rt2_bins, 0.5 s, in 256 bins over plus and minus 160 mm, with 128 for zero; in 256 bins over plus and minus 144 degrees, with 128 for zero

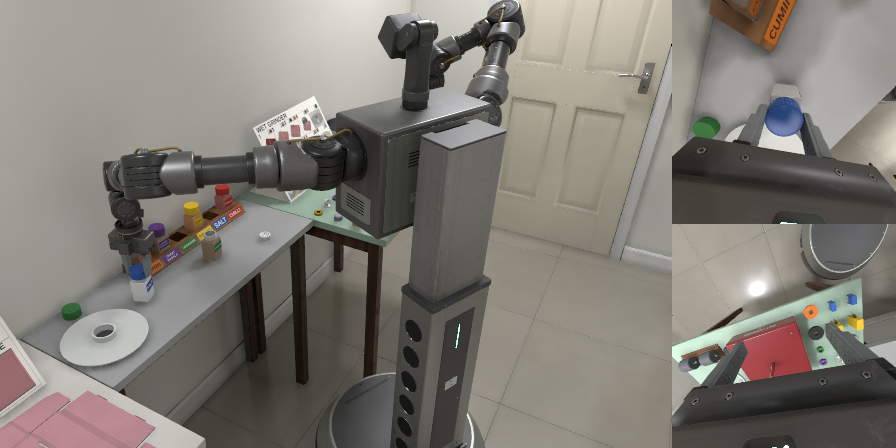R 371 -369 262, 0 0 -100, -31 95 0, 110. L 442 615 97, 0 0 -100, -75 -66 0, 46. Base. Camera -904 927 996, 70 -51 -51, -59 -81 0

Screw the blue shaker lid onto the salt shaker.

0 128 128 128 128 128 128 0 128 127 128 128 128 181 179 128 128 128
